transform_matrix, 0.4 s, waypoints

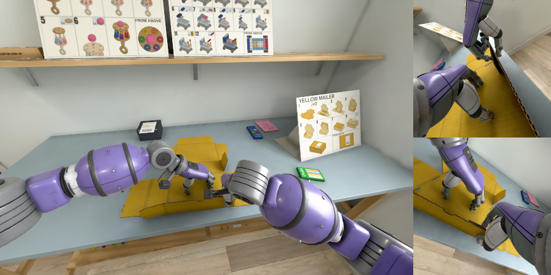R 437 -100 40, -12 1 -99, 99 -7 -12, 0, tips 18 35 121, 18 56 120, 6 45 63, -10 41 57. L 505 -10 17, 1 0 -100, -19 98 -1, 68, tips 15 -6 124, 21 -89 125, 4 -89 125, -12 -89 122. Base. Head -6 35. Camera 191 -8 479, 81 -8 -58, -10 -100 0
right matrix: 0.067 0.990 -0.121 0.437 0.998 -0.066 0.008 -0.100 0.000 -0.121 -0.993 0.040; gripper: 0.000; thumb: 0.018 0.035 0.121; index: 0.018 0.056 0.120; middle: 0.006 0.045 0.063; ring: -0.010 0.041 0.057
left matrix: -0.981 -0.192 0.012 0.505 -0.192 0.981 -0.003 -0.010 -0.011 -0.005 -1.000 0.017; gripper: 0.068; thumb: 0.015 -0.006 0.124; index: 0.021 -0.089 0.125; middle: 0.004 -0.089 0.125; ring: -0.012 -0.089 0.122
base: 0.000 0.000 0.000
head: -0.098 0.619

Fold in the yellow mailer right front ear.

right matrix: -0.013 0.997 -0.077 0.440 1.000 0.013 0.001 -0.124 0.002 -0.077 -0.997 0.042; thumb: 0.016 0.037 0.120; index: 0.018 0.057 0.121; ring: -0.010 0.043 0.056
left matrix: -0.981 -0.192 -0.004 0.504 -0.192 0.981 0.019 -0.008 0.000 0.020 -1.000 0.004; gripper: 0.075; thumb: 0.016 -0.004 0.124; middle: 0.003 -0.099 0.127
